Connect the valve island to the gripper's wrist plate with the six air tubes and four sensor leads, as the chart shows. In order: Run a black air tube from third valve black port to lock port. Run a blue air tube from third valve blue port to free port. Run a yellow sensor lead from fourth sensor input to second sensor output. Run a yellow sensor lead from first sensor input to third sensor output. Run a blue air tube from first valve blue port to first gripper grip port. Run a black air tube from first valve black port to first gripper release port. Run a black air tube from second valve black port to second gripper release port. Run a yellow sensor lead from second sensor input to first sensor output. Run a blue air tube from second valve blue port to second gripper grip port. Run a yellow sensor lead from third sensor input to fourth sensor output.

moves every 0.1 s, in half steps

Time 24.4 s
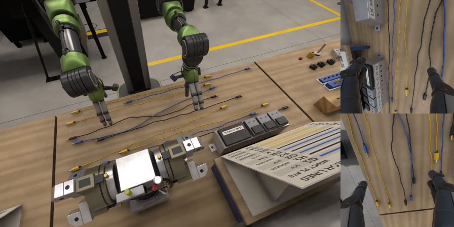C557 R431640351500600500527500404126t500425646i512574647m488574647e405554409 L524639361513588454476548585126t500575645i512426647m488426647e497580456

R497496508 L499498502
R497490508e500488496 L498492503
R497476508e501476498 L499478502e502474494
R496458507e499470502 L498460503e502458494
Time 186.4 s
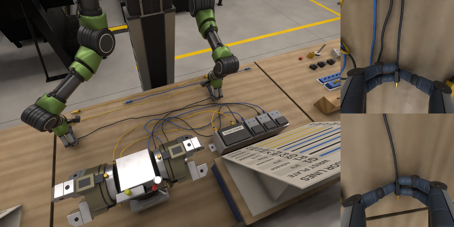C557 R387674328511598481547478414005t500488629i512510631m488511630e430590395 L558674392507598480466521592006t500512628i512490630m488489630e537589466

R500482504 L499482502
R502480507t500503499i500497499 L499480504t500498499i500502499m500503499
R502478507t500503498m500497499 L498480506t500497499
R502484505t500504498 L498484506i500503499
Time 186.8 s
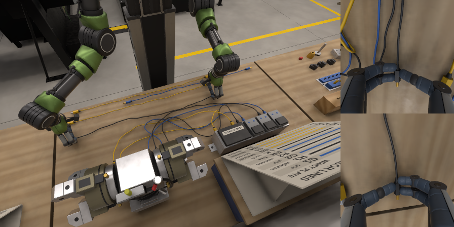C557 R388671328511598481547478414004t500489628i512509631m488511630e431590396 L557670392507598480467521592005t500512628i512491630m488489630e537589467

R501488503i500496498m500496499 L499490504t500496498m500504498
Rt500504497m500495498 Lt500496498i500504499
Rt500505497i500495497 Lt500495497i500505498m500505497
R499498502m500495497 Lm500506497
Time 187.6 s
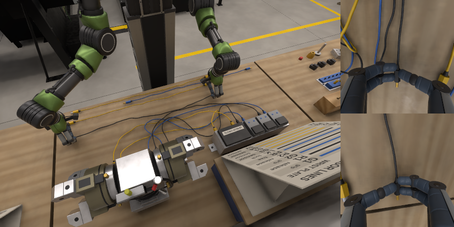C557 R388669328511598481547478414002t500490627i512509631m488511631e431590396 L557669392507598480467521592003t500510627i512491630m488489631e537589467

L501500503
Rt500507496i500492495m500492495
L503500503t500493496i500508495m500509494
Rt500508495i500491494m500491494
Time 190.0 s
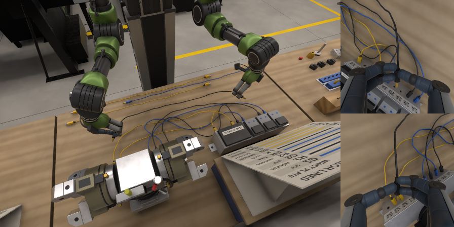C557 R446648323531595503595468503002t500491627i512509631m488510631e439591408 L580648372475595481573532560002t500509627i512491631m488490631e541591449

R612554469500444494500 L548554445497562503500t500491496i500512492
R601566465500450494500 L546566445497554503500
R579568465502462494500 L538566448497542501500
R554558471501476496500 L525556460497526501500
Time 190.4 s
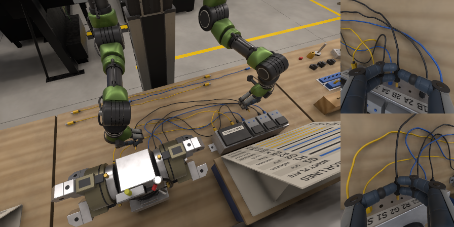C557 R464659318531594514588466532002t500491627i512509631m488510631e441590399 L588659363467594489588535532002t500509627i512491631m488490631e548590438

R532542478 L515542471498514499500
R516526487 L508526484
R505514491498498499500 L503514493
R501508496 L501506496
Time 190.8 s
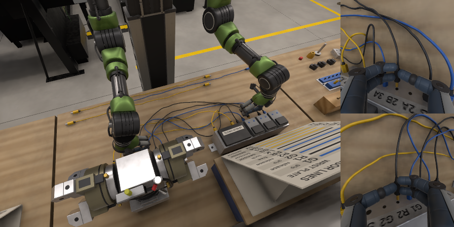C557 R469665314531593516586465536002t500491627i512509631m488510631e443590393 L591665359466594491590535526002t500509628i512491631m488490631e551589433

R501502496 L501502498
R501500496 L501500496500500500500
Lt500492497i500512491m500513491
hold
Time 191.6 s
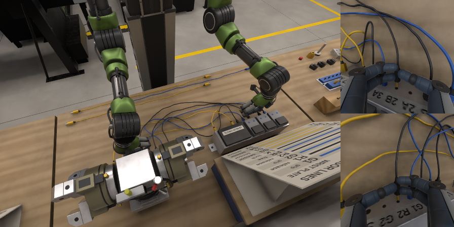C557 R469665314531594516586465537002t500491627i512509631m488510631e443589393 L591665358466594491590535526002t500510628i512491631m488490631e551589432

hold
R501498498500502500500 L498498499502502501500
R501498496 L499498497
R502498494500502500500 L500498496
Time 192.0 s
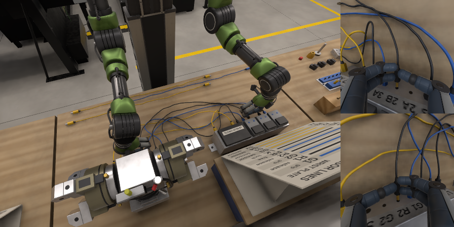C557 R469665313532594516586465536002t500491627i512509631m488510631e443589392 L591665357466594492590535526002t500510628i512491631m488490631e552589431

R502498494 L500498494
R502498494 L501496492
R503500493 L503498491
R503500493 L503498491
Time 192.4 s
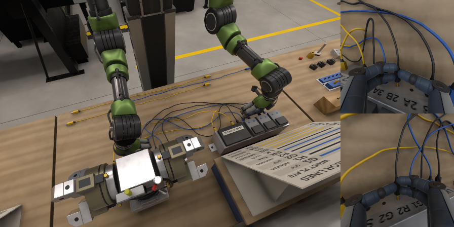C557 R470666312532594516587465535002t500491627i512509631m488510631e444589391 L591665356466594492590535526002t500510628i512491631m488490631e552589430

R503498491 L503498491
hold
L501498496500500500500
R501498496 L501498496
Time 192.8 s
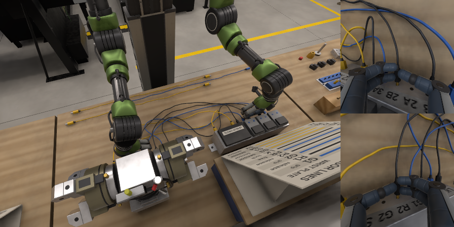C557 R470665311532594516587465535002t500491627i512509631m488510631e444589389 L591665355466594492590535526002t500510628i512491631m488490631e553588428

Rt500509496m500488492
hold
hold
R503496486t500511494i500487491m500486490 L505498487t500490495i500514489m500514489
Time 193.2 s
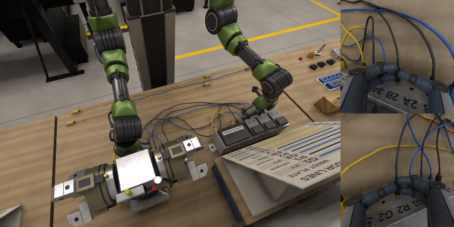C557 R470666311531594516587465535002t500491628i512509631m488510631e444589389 L591665355466594492590535526002t500510628i512491631m488490631e553588428

R506496477 L508496478i500515489m500515489
R509496469t500511493 L511496470t500489495
R509496469m500485489 L512496468
R509494469 L511494470i500515488
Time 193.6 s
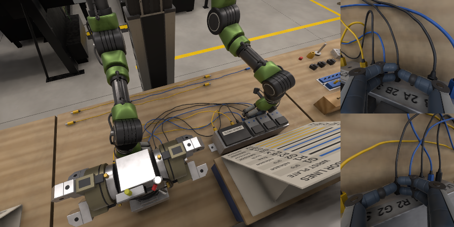C557 R471665308531593517587465535001t500491627i512509631m488510631e445588386 L593665353465594493590535526002t500510628i512491631m488490631e555587425

L509494476
Rt500513491i500487492m500487492 Lt500486490i500512492m500513492
hold
hold
R504496489 L504496489
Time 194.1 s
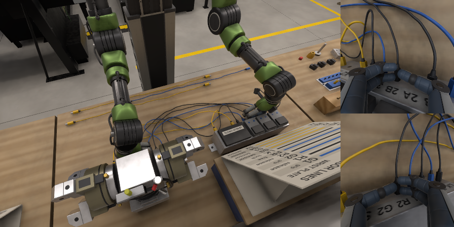C557 R471665308531593517587465535001t500491627i512509631m488510631e446587385 L593665352465594493590535526002t500509628i512491631m488490632e555587424

R501496496 L501496498
R500498500 L499498502
R499498504t500510493i500490494m500490494 L498498506t500489493i500510494m500510494
Rt500504498i500496498m500496498 L497498503t500496498i500504498m500504498
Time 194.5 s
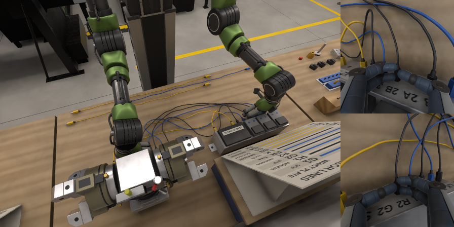C557 R471665308532594516587465535001t500491627i512509631m488510632e445588386 L593665353466594492590535526002t500509628i512491631m488490632e554587426

R500498500t500499500i500501500m500501500 L497498501t500501500i500499500m500499500
Rt500498500i500502500m500502500 Lt500502500i500498500m500498500
R500496500t500496500i500504500m500504500 L497496501t500504500i500496500m500496500
R499488502t500495500i500505500m500504500 L497488501t500504500i500495500m500495500
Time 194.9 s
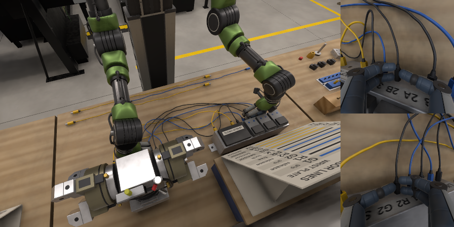C557 R471665308532594516587465535007t500488627i512511631m488513632e445588387 L592665353466594492590535526008t500512628i512489631m488487632e554588426

R495478507500502500500t500495501i500506500m500504500 L495478507500498500500t500505501i500495500
R480470514500510500500t500493501i500508499m500507499 L492470516500490500500t500508501i500492500m500493499
R460468521499518502500t500494502m500505499 L483468528500482500500
R437466526499530502500 L476466536501470498500m500496499
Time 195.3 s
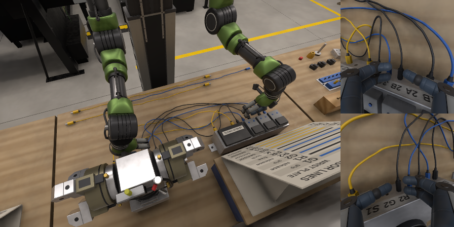C557 R467660310532594513589465529021t500481629i512519630m488519631e444589390 L591660355467594490588535532022t500520629i512481631m488481631e552589429

R423466525499540504500 L467466543501458496500
R405468527499550504500t500499500 L461468547501448496500
R396472527499556504500t500499500 L455472552501442496500
R388476531500558506500 L455476554503440497500t500500501
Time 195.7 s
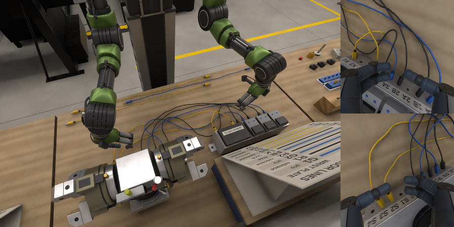C557 R450655314533594502594467501023t500479629i512520630m488520631e440590398 L584655363474595481575532558024t500521629i512480631m488480631e547590439

R388480531500560506500 L454480555503438497500
R388484533502560507500 L456484556503438497500
R390488532500560506500 L454488555503438497500
R389492534502560507500 L454492555504438500500
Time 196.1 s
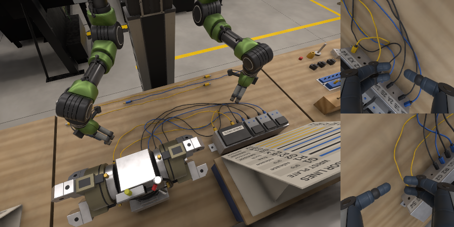C557 R430652320528595491590470467024t500479629i512520630m488520631e438591404 L576652373485595474548530583024t500521630i512480631m488480631e541591450

R388496531502560507500 L454496555503438499500
R388498531502560505500 L454500555499440497500
R388502531504560506500 L454504555494440498500
R388508531504560506500 L454508555494440498500
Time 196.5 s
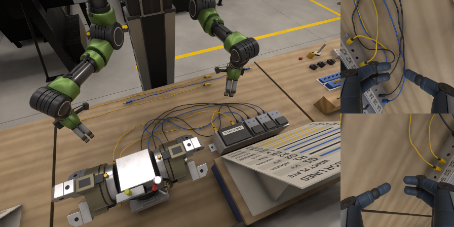C557 R410652324521596483572473436024t500479629i512520630m488520631e438591405 L568652382497595470515530594024t500521630i512480631m488480631e537590461

R388512531504560506500 L454512555497438501500
R391520530504560506500 L455520552501438503500
R398526528504556506500 L458528549507440505500
R417530523505546504500 L466532541511452506500
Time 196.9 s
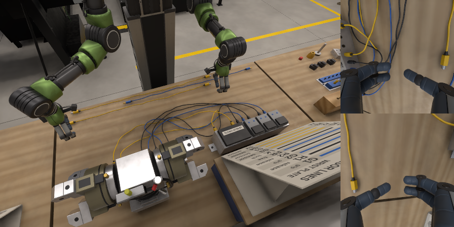C557 R391656329512597480546477414024t500479629i512520630m488520631e435591401 L560656391507596472479529593024t500521630i512480631m488480631e535588471

R441528516503534503500 L476530530512464507500
R466518511 L487520517509480505500
R485508505501508503500
hold
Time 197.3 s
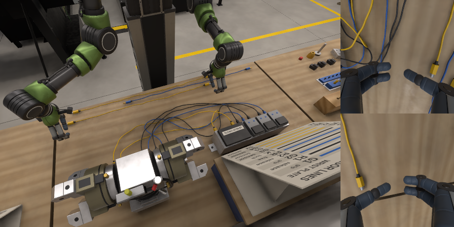C557 R385659331508598480536478409024t500479629i512520630m488520631e432590399 L558660394508597478467524591024t500521630i512480631m488480631e535588472

hold
L501498503500500500500
B499500500
B490499499
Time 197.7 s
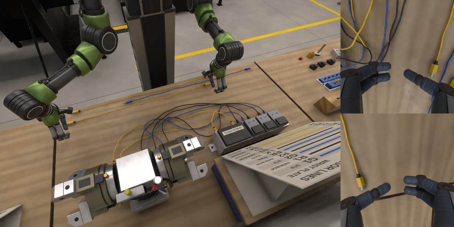C557 R385659331508598480536478409024t500479629i512520630m488520631e432590399 L558659394508597478467523592024t500521630i512480631m488480631e535588472

B475499499
B461498498
B454497497
B455497497
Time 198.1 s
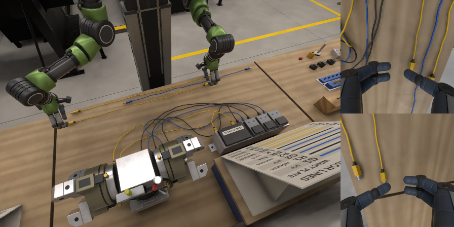C557 R377659348508598480535478409024t500479629i512520630m488520631e426590413 L551659409508597478468524592024t500521630i512480631m488480631e529587485

R499498504 B466498498
B483499499
hold
hold
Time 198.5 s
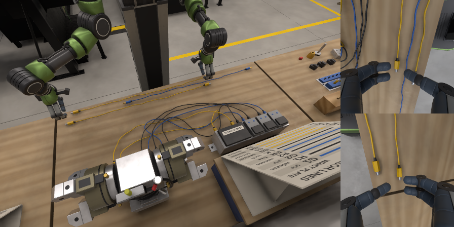C557 R374659354508598479535478409024t500479629i512520630m488520631e422590421 L548659415508597478468524592024t500521630i512480631m488480631e525588493

hold
hold
hold
hold
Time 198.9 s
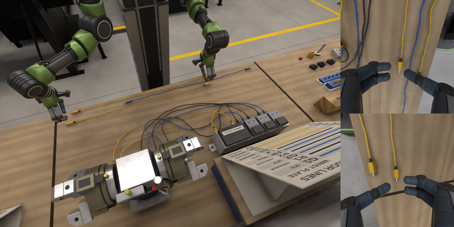C557 R374659354508598480535478409024t500479629i512520630m488520631e422590421 L548659415508597478468523592024t500521630i512480631m488480631e526588493

hold
hold
hold
hold
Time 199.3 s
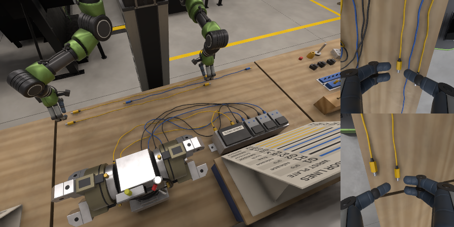C557 R374659353508598480535478409024t500479629i512520630m488520631e422590421 L548659415508597478468523592024t500521630i512480631m488480631e525588493

hold
hold
R501500504 L501502504
R501512504e500512500 L499512504e500512500
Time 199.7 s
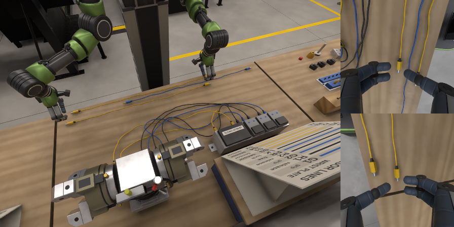C557 R374660354508598480535478409024t500479629i512520630m488520631e422590421 L548660415508597478468524592024t500521630i512480631m488480631e525588493

R500524500e500526500 L500524500e500526500
R500530500e500534500 L500530500e500534500
R500522500e500526500 L502524501e500526500
hold
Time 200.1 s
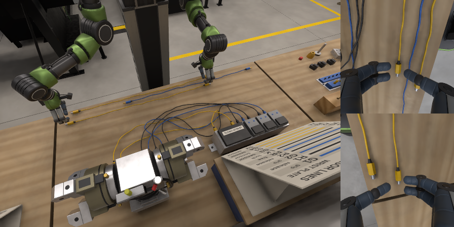C557 R374664353508598480535478409024t500479629i512520630m488520631e422595421 L548664414508597478468523592024t500521630i512480631m488480631e526592493

hold
hold
R509518499 L504518501
R517536493500502500500 L509536499502500501500
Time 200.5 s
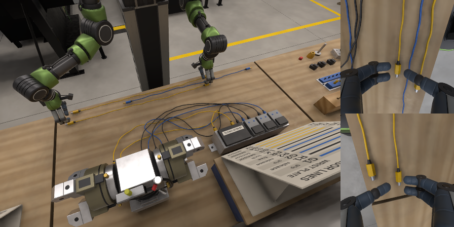C557 R375666353508598480535478409024t500479629i512520630m488520631e422595421 L548666415508597478468523592024t500521630i512480631m488480631e525593492

R522546491 L514546497502498501500
R522542491500504500500 L514544497502498501500
R515532495 L509534499
R508522496t500504500i500496500m500495500 L504524499t500495500i500505500m500504500
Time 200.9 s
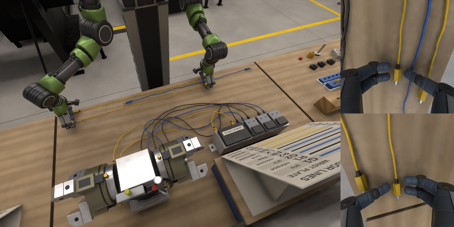C557 R378673352507598480533479408023t500479629i512520630m488520631e422595419 L550673414507598479467522592023t500520629i512480631m488480631e526594489

R503512499t500505500i500495500 L502514501t500495500m500505500
R502510501m500495500 Lt500496501i500506500m500505500
Rt500503501i500495500m500495499 Lt500497502i500506500m500505500
Rt500503502i500495500m500495500 L501508496t500497502i500506500m500505500
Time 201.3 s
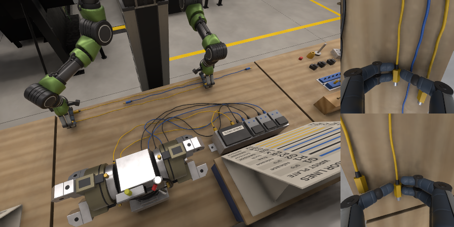C557 R378674352507598480533479408011t500486628i512514630m488514631e422595419 L550674414508598479467522592010t500513628i512486631m488485631e526594488

Ri500495500m500499500 Lt500503502i500506499m500500499
Rt500497502i500495500 Lt500499500i500503498m500503498
Ri500498500
Rt500502499i500498498m500496498 L501506498i500501498
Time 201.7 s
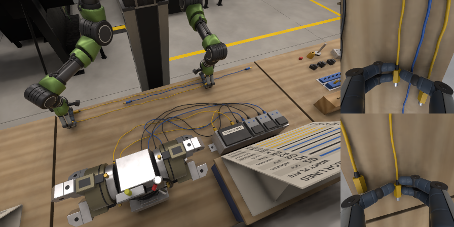C557 R378674351507598480533478408009t500486628i512511631m488514631e422595419 L550674414508598479467522592009t500512627i512488631m488486630e526594488

L501504498t500499501
R502500501i500499499 L501500498
R502496501 L501498498
R502492501 L501494498
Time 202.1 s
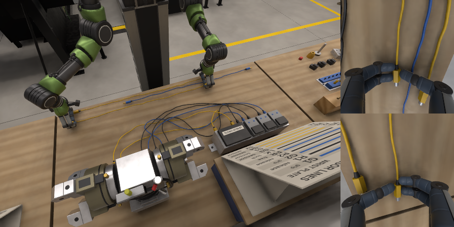C557 R378674351507598480533478408008t500487628i512511630m488513630e422595419 L550674414508598479467522592009t500513628i512487630m488486630e526594488

R501486503t500502500 L500488500
R501482504 L499482504t500498499m500502500
R500480506m500497499 L498480506t500498499i500502499
R501480504t500502499i500498499 L498480506t500497498i500503499
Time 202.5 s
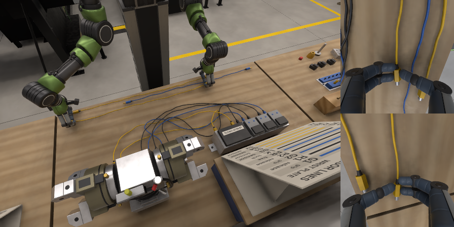C557 R378671352507598480533478408006t500488628i512510630m488512630e422595420 L550671414508597479467522592007t500512628i512489630m488487630e526593489

R501484504t500503499m500496499 L499484504m500502499
R499488502t500504498i500497499m500496498 Lt500497498i500503499m500503499
R499494502m500495498 Lt500497499i500503499
Rt500505498i500496498m500495497 L501498503t500496499i500504499m500503499
